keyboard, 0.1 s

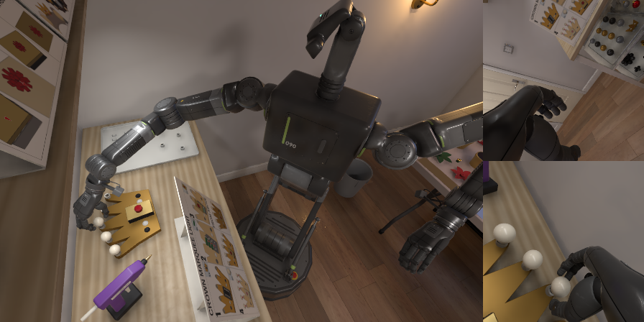R -476 833 414, 0 100 1, -58 1 -81, 38, tips 15 20 125, 24 73 126, 6 73 125, -10 41 64, -21 39 59. L 566 734 258, 4 89 -45, 94 11 32, 60, tips 15 -9 124, 21 -84 125, 4 -84 125, -12 -85 122, -27 -84 111. Base. Camera 896, 4 75 66, 100 -5 0

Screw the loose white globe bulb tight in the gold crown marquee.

R> q8 x1
